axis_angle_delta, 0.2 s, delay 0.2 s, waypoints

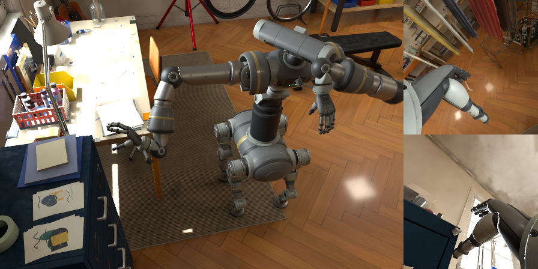R 346 -803 192, -2 -100 0, -17 0 98, 81, tips 12 -11 103, 17 88 105, 3 90 105, -11 90 102, -23 86 87. L 515 -36 275, -11 0 -99, -99 0 11, 81, tips 13 10 103, 18 -89 104, 3 -89 105, -11 -90 102, -24 -88 86. Camera 1322 -651 1081, -71 15 -69, 22 98 -1

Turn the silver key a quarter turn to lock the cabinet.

right position: -0.1 1.1 0.1; rotation: 0.04 1.00 0.00 5.0; thumb: 0.0 0.0 0.1; index: 0.0 0.1 0.0; middle: 0.0 0.0 0.0; ring: 0.0 0.0 0.0; little: 0.0 0.2 -0.1
left position: 0.0 0.1 0.0; rotation: 0.70 -0.71 -0.06 0.2
